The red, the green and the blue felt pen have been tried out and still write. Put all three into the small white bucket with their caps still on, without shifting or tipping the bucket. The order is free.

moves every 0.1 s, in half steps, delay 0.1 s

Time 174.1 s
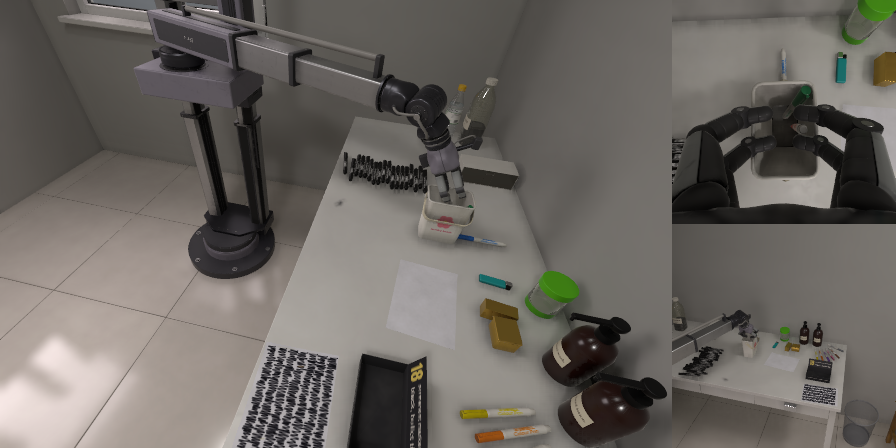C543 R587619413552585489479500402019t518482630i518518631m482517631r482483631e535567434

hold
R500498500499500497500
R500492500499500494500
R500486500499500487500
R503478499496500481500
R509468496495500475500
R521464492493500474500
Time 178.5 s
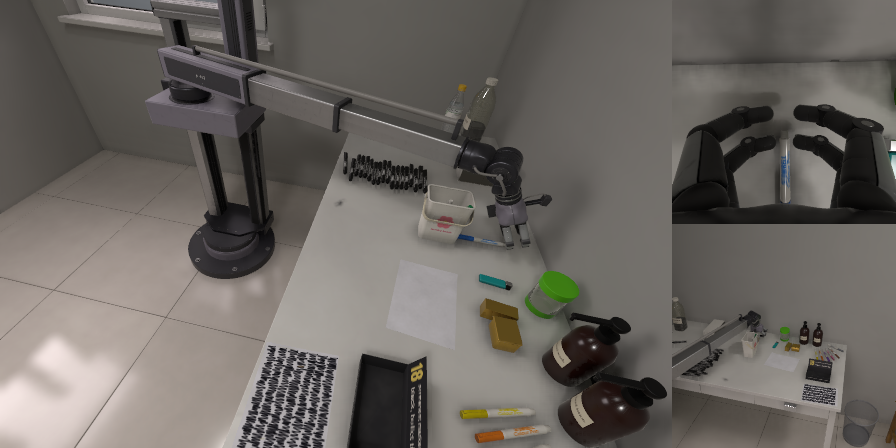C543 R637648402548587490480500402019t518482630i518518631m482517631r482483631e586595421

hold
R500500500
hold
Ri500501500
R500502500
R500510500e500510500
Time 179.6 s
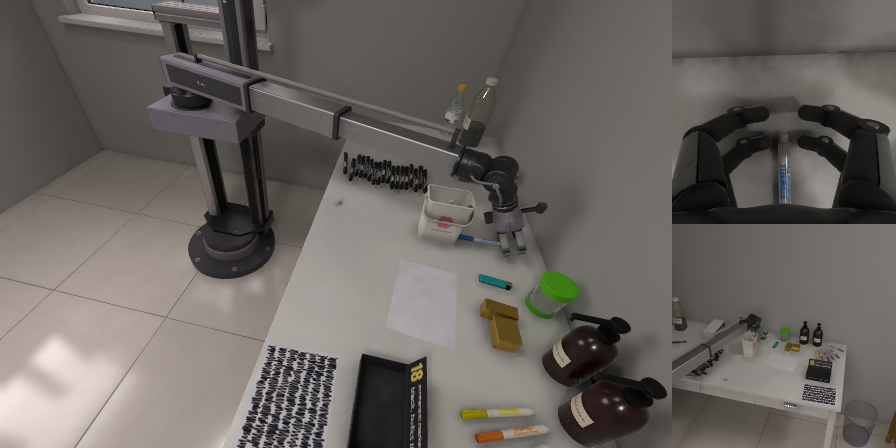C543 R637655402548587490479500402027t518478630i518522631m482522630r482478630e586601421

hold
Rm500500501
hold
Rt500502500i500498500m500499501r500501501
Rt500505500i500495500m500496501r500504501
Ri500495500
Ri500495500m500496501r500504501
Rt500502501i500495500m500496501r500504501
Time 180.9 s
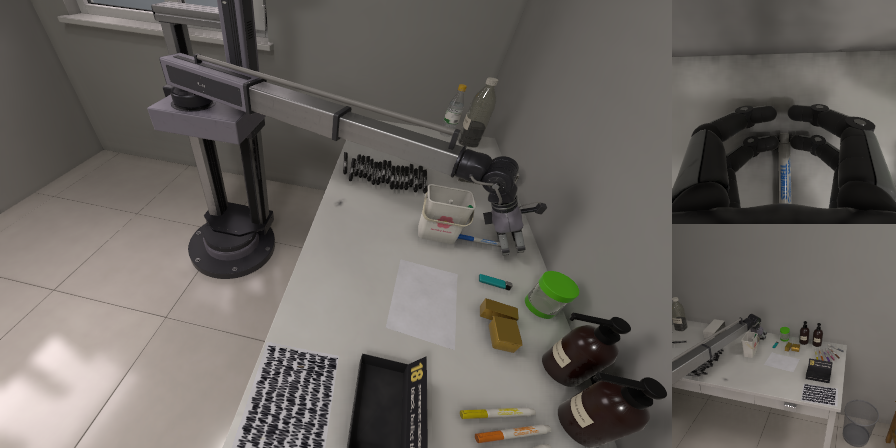C543 R637655402547587490479500402007t518487631i518510631m482514630r482487630e587601421

Rt500504500i500495500m500501500r500499500
Rt500504500i500496500
Rt500504500
Rt500504500
Rt500500499i500498499m500500501r500500501
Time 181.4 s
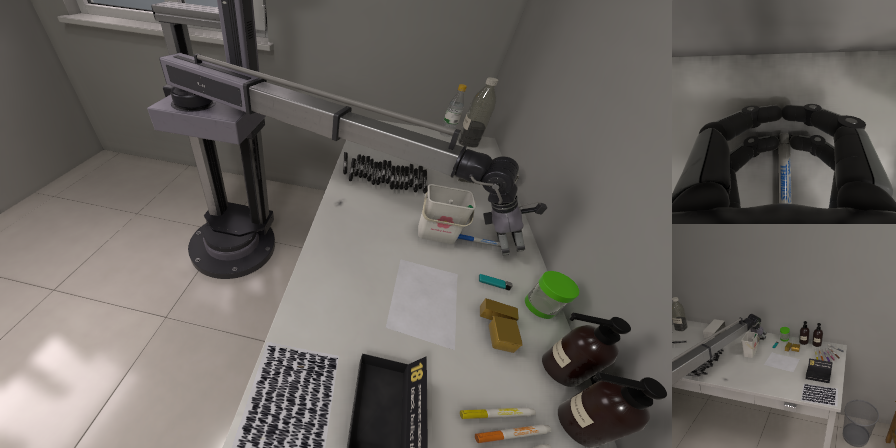C543 R637655402547587490479500402000t518492631i518506631m482514630r482486630e587601421

Rt500502497i500494496m500496498r500504498
Rt500505495i500489493m500491496r500509496
Rt500508494i500487490m500487493r500513493
Ri500488492m500488494r500512494
Ri500488492
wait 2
R503498499
R506496499499500497500
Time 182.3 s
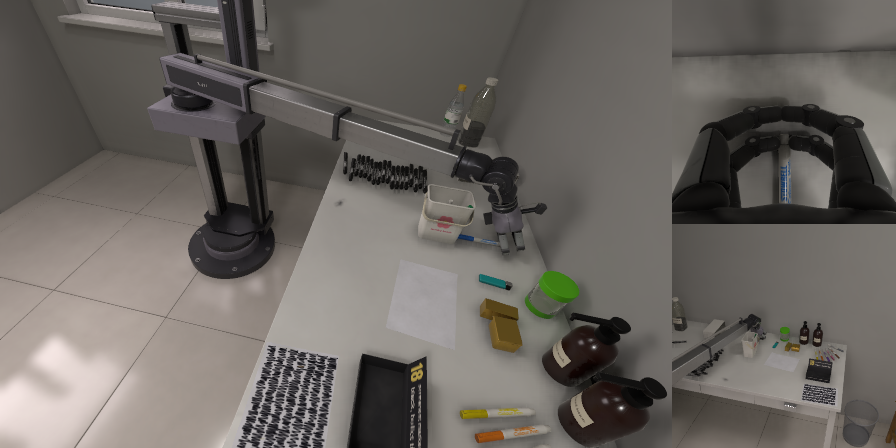C543 R637655402548587490479500402000t518493629i518503629m482512629r482488629e587601421

R511492498499500494500
R517492496498500492500
R514492497498500492500
R510496499
R504498498
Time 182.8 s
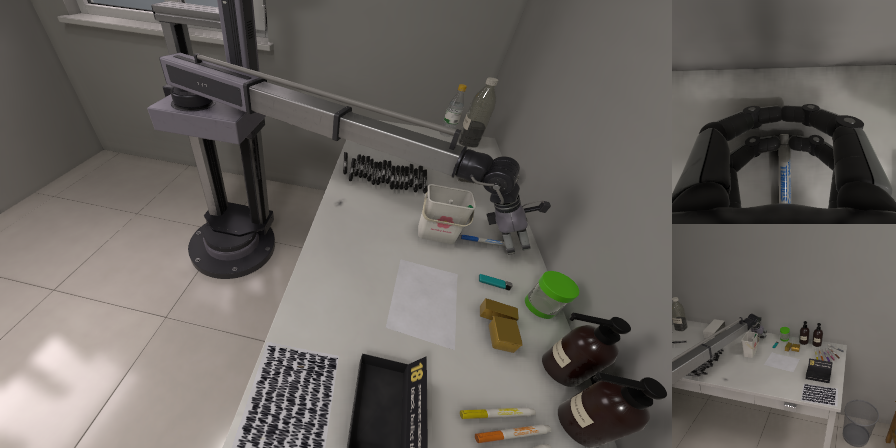C543 R640653401552585489479500402000t518493629i518503629m482512629r482488629e587601421

hold
R500500500
hold
hold
hold
R500496500
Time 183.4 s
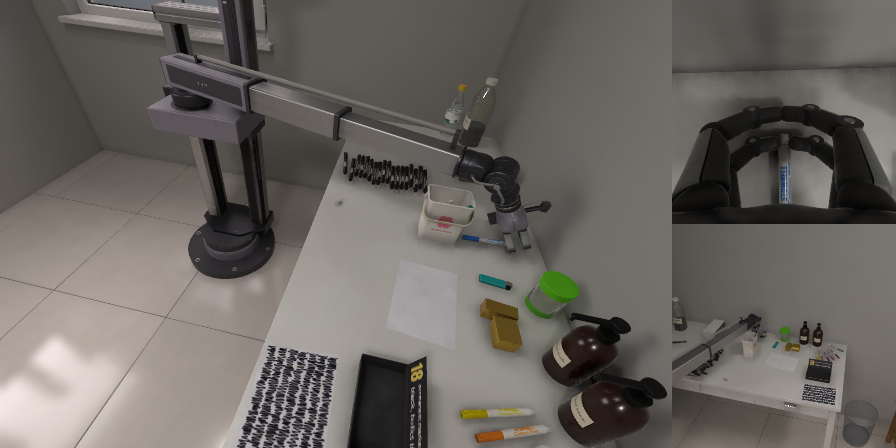C543 R641653401552584489479500402000t518493629i518503629m482512629r482488629e587601421

R500484500e497484501
R500468500e498468499
R500452500e494458501
R498442499e492454502
R498440499e492454502
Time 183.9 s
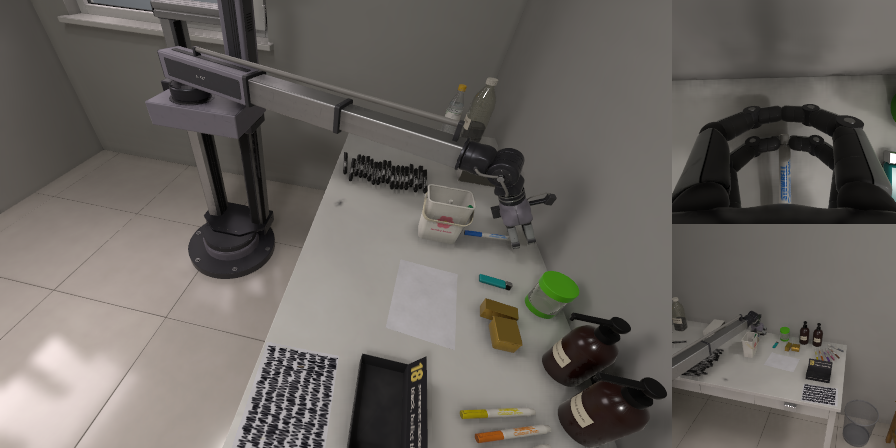C543 R641644401553584488479500402000t518493629i518503629m482512629r482488629e587593421

R500442500e494454501
R502446501e499454502
R500448500e500456500
R500456500e504456500
R500472500e506468499
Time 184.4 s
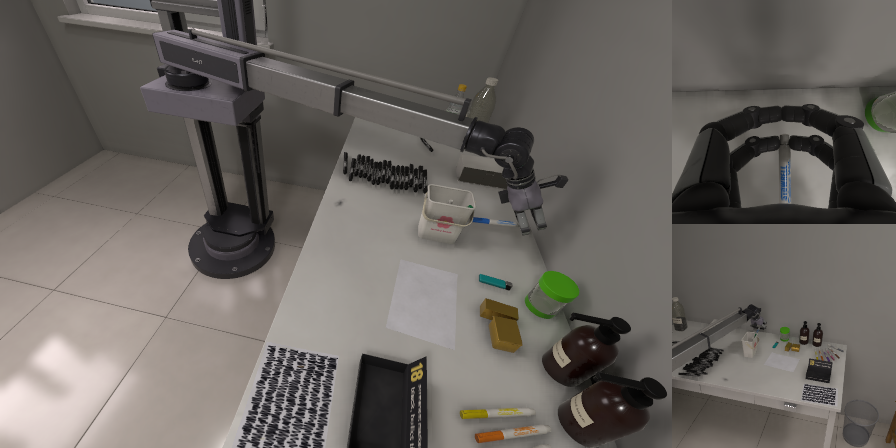C543 R641633401554584488479500402000t518493629i518503629m482512629r482488629e586583421

hold
hold
hold
hold
R505494496499500494500
R511488490498500489500
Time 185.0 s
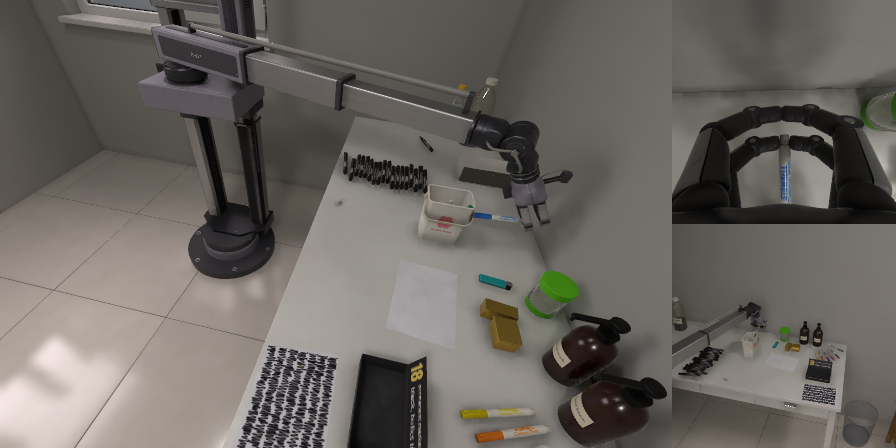C543 R641630401553584489479500402000t518493629i518503629m482512629r482488629e587579421

R519476481496500481500
R526464474494500472500
R525444468490500460500
R520424468489500450500
R500406474486500444500
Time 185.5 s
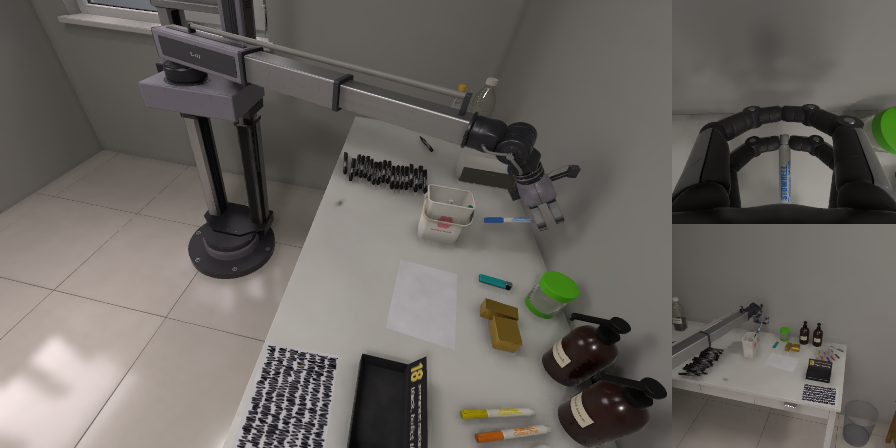C543 R646623396568571485479500402000t518493629i518503629m482512629r482488629e583579418

R479398482487500442500
R455404493488500448500
R441410503490500453500
R431422515490500460500
R423430520491500466500
